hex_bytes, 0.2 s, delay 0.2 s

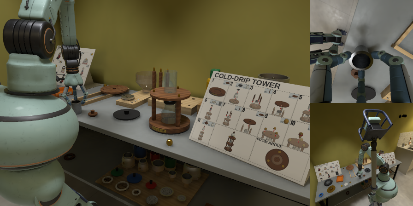R -403 407 1163, 0 100 0, 64 0 77, 54, tips 0 -35 146, 30 18 146, -30 17 146. Base. Camera 473, 0 34 94, 100 0 0

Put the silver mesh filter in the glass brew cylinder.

8008007E8800800800BAA800800800800800800800800800800800800
